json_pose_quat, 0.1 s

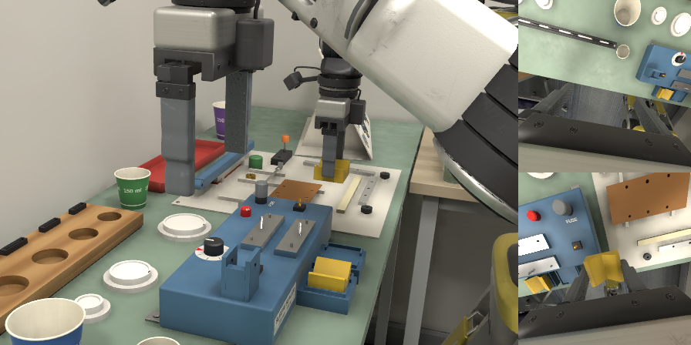R 295 -135 951, 0 -1 -100, -1 -100 1, 55. L 302 393 1112, 0 0 -100, 0 -100 0, 110. Base. Camera 122 837 1261, 28 -90 -32, -95 -31 4
{"right": {"position": [0.295, -0.135, 0.951], "rotation": [0.004, 1.000, -0.007, -0.001], "gripper": 0.055}, "left": {"position": [0.302, 0.393, 1.112], "rotation": [0.000, -1.000, -0.001, 0.000], "gripper": 0.110}, "base": [0.000, 0.000, 0.000]}

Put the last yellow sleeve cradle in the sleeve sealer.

{"right": {"position": [0.278, -0.092, 0.951], "rotation": [-0.001, 1.000, -0.004, 0.001], "gripper": 0.045}, "left": {"position": [0.303, 0.393, 1.112]}}
